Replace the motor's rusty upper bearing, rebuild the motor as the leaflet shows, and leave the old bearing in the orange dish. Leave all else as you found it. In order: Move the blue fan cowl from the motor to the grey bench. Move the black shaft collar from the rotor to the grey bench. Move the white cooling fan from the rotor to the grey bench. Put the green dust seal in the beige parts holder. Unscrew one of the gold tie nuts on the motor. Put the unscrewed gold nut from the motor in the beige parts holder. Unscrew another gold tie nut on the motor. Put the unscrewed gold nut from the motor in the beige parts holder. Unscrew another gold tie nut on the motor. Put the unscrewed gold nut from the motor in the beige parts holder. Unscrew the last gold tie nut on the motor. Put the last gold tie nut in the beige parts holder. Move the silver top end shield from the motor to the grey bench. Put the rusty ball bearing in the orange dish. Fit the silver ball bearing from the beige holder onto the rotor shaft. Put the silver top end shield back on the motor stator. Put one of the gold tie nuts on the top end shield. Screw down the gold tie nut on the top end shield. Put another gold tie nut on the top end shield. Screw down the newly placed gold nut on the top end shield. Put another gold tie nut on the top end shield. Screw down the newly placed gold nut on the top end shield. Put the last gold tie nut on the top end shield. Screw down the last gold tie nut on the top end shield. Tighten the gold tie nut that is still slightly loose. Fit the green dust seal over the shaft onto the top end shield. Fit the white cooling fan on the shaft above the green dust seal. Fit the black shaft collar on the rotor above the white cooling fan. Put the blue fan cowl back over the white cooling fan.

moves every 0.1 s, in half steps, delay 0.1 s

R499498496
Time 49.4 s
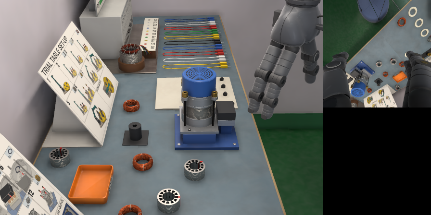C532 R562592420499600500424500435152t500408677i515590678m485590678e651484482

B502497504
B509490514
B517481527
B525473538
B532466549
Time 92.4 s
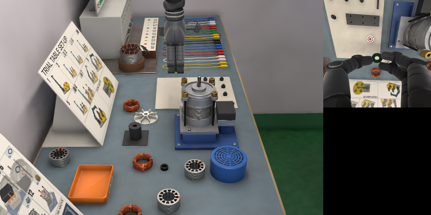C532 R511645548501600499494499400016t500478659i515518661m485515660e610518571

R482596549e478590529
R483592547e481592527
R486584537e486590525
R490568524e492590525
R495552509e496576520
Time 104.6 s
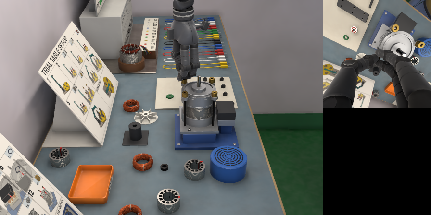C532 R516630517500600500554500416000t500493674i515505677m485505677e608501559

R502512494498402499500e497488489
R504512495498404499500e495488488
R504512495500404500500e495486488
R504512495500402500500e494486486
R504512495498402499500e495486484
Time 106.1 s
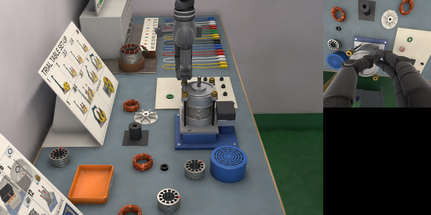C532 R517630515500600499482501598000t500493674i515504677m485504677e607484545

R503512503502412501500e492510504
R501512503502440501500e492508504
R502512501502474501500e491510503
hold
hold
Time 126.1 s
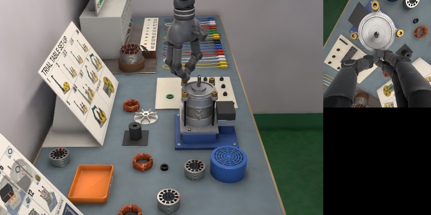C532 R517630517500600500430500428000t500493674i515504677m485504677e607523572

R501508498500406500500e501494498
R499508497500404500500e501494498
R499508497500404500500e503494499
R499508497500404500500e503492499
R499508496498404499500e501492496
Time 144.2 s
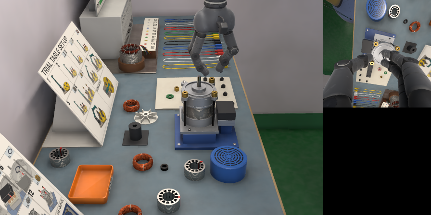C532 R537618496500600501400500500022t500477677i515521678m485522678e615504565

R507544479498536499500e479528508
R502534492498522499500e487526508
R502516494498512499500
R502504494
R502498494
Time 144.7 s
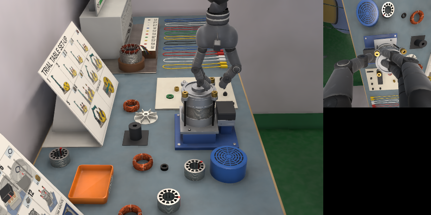C532 R538626494500600500402500520022t500477677i515521678m485522678e611508566

hold
hold
Rt500505500i500495500m500495500
hold
Rt500505500i500494500m500495500
Rt500505500i500494500m500495500
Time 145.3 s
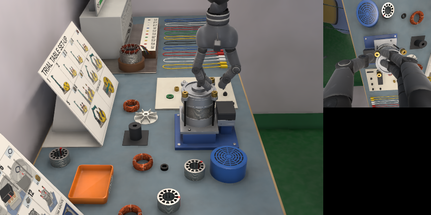C532 R538626494500600500402500520014t500481677i515517678m485518678e612508566

Rt500505500i500494500m500495500
Rt500505500i500494500m500495500
Rt500505500i500494500m500495500
Rt500505500m500495500
R501500498t500502500i500499500m500498500
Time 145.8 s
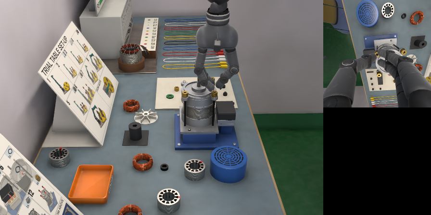C532 R538626494500600500402500520000t500489677i515509679m485511678e612508566

R503506497t500503499i500496499m500497499
R503510497t500506497i500494497m500495498
R503510497t500507497i500493497m500494498
R503512497
R501514496t500501500i500499500m500501500
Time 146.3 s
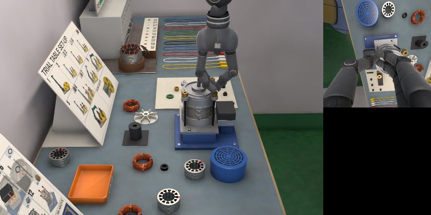C532 R538629494500600500402500520000t500493675i515505677m485506677e611510567

R501514498502494501500m500501500
R503514499500484500500
R503514499500464500500i500498499m500501501e501506504
R503514499498434499500t500504498i500496498m500499501e502500501
R503514499498414499500t500505498i500495498m500498501e502500501
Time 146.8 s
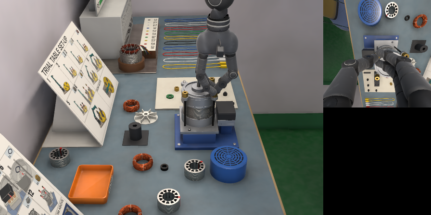C532 R538630494500600500400500499000t500493675i515506678m485505675e610509566

R502512501500408500500i500495498e501502503
R502512501500406500500m500499501e500502500
R502512501500406500500
R500512500500406500500e499498497
R499512502500406500500e497496495
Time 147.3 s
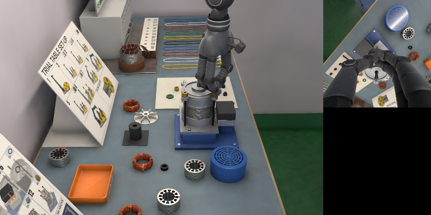C532 R538630494500600500437500423000t500493675i515504677m485504675e611506564

R497512501498406499500e499498497
R498512499498408499500e499498497
R498512499500408500500e495498496
R496512499500406500500e495498496
R497512497500406500500t500505498e496498494
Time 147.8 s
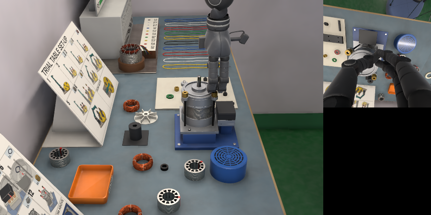C532 R538630494500600500520500402000t500494675i515505677m485505676e611503563

R499512496500408500500i500495498e497496495
R499510496500406500500m500497499e497496495
R500510494500406500500e497496497
R502510494500406500500e497496497
R502510494498406499500e497496495
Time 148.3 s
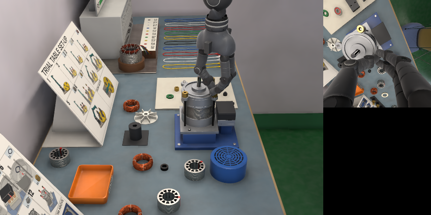C532 R537630494500600500589500454000t500495674i515505677m485506677e611499560

R502510494498406499500e497496495
R502510494500404500500e497496495
R504510495500404500500e497496495
R504510495498404499500e498494493
R504510495498402499500
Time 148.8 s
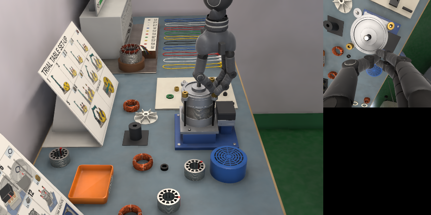C532 R537630494500600500591500541000t500496674i515505677m485506677e611495557

R505510497500402500500
R505510497500402500500e495492490
R505510497501402498500e495488488
R503510497500404500500e495492490
R503510499500406500500e498494493
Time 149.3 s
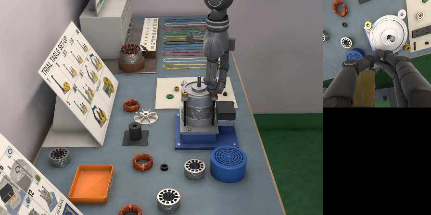C532 R537630493500600500522500597000t500496674i515505678m485506677e612491554

R504510499500406500500e496494492
R502510501502408501500e497494491
R502510501502408501500e497494491
R502510501500406500500e497494491
R500510500500428500500
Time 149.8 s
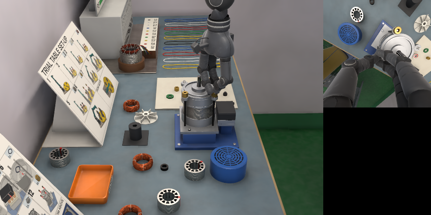C532 R538630493500600500439500579000t500495674i515505677m485506677e613487550

R500510500500464500500
hold
R501510498
hold
R501504498502504501500e496512511
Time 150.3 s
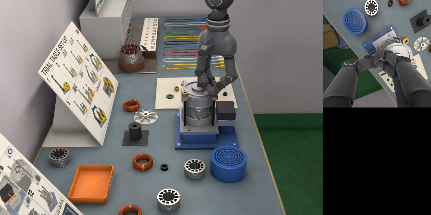C532 R538630493500600499421501562000t500495674i515505677m485506677e613486550

R501492498502508501500e502524526
R499486496502530501500e503552549
R501488496502564501500e499558550
R501494498502586501500i500496498e497538530
R500496494502592501500
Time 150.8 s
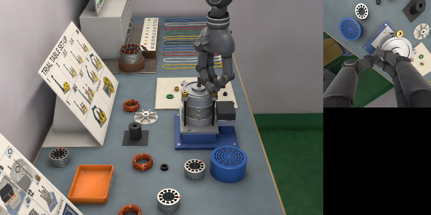C532 R537629494500600500455500589000t500494675i515505677m485505677e613496558

R500498494500592500500e496516511
R499498496500592500500
R501498498500592500500t500502499i500497498m500499499
R501500498500592500500t500499501i500499500m500501501e499518510
R499498497502592501500
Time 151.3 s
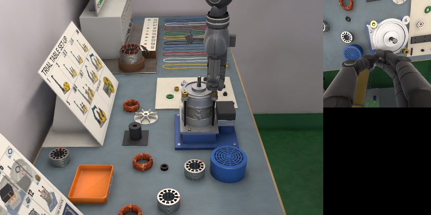C532 R537629494500600500541501591000t500494675i515505677m485506677e612500561

R499496497503590499500i500499500
R501498498501592498500e498518512
R501498498500592500500
R501498498502592501500e499514510
R503498499502592501500
